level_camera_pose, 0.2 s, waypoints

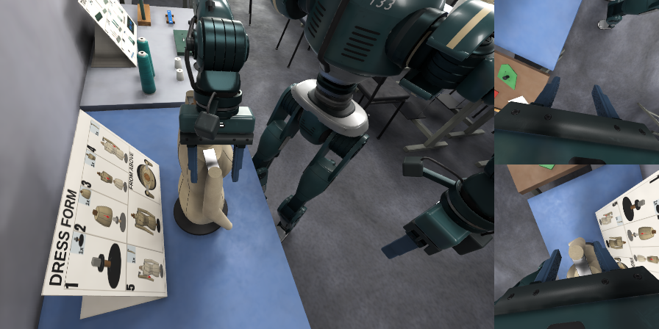R -3 351 245, 4 95 -32, -99 0 -14, 62. L 336 365 146, 0 100 1, 87 0 49, 62. Base. Camera 704, 12 78 61, 99 -16 0
R499588311504595468401500486062 L584591287500600501587500549062 B500500500

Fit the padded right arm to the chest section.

R501581312504595469401500486062
